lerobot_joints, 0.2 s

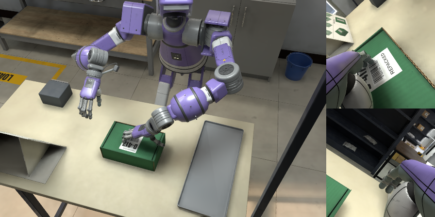R joints 64 52 -20 131 40 -92 44, 510 -239 998, 21 1 -98, 98 -2 20, 76, tips 15 1 124, 21 92 125, 4 92 125, -13 92 122. L joints 126 22 -113 80 123 -46 -51, 542 -10 881, 5 9 -99, 4 99 9, 96, tips 15 36 107, 21 -130 107, 4 -133 106, -12 -131 105. Torso joints 391. Base. Camera 1225 286 1916, -64 -20 -74, -28 96 -2
{"right_j1.pos": 64.2, "right_j2.pos": 52.4, "right_j3.pos": -19.5, "right_j4.pos": 131.1, "right_j5.pos": 39.9, "right_j6.pos": -91.7, "right_j7.pos": 43.6, "right_grip.pos": 79, "right_thumb_x.pos": 14.6, "right_thumb_y.pos": 1.1, "right_thumb_z.pos": 124.3, "right_index_x.pos": 20.9, "right_index_y.pos": 92.2, "right_index_z.pos": 125.4, "right_middle_x.pos": 3.7, "right_middle_y.pos": 92.0, "right_middle_z.pos": 125.4, "right_ring_x.pos": -12.6, "right_ring_y.pos": 92.4, "right_ring_z.pos": 121.8, "left_j1.pos": 125.5, "left_j2.pos": 21.9, "left_j3.pos": -113.0, "left_j4.pos": 80.0, "left_j5.pos": 123.3, "left_j6.pos": -45.8, "left_j7.pos": -50.9, "left_grip.pos": 100, "left_thumb_x.pos": 14.9, "left_thumb_y.pos": 35.8, "left_thumb_z.pos": 106.6, "left_index_x.pos": 21.3, "left_index_y.pos": -129.8, "left_index_z.pos": 107.0, "left_middle_x.pos": 4.3, "left_middle_y.pos": -132.7, "left_middle_z.pos": 105.7, "left_ring_x.pos": -12.3, "left_ring_y.pos": -131.0, "left_ring_z.pos": 104.5, "t1.pos": 391.5, "forward.pos": 0.0, "left.pos": 0.0, "turn_left.pos": 0.0}

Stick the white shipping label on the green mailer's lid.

{"right_j1.pos": 64.3, "right_j2.pos": 52.4, "right_j3.pos": -19.6, "right_j4.pos": 131.0, "right_j5.pos": 39.9, "right_j6.pos": -91.7, "right_j7.pos": 43.5, "right_grip.pos": 79, "right_thumb_x.pos": 14.6, "right_thumb_y.pos": 0.9, "right_thumb_z.pos": 124.3, "right_index_x.pos": 20.9, "right_index_y.pos": 91.9, "right_index_z.pos": 125.2, "right_middle_x.pos": 3.8, "right_middle_y.pos": 92.2, "right_middle_z.pos": 125.4, "right_ring_x.pos": -12.6, "right_ring_y.pos": 92.6, "right_ring_z.pos": 121.8, "left_j1.pos": 125.3, "left_j2.pos": 21.4, "left_j3.pos": -113.7, "left_j4.pos": 79.6, "left_j5.pos": 122.6, "left_j6.pos": -46.0, "left_j7.pos": -50.5, "left_grip.pos": 100, "left_thumb_x.pos": 14.9, "left_thumb_y.pos": 35.7, "left_thumb_z.pos": 106.6, "left_index_x.pos": 21.4, "left_index_y.pos": -129.5, "left_index_z.pos": 107.6, "left_middle_x.pos": 3.9, "left_middle_y.pos": -129.8, "left_middle_z.pos": 108.9, "left_ring_x.pos": -12.8, "left_ring_y.pos": -130.4, "left_ring_z.pos": 105.0, "t1.pos": 391.2, "forward.pos": 0.2, "left.pos": 0.0, "turn_left.pos": 0.0}
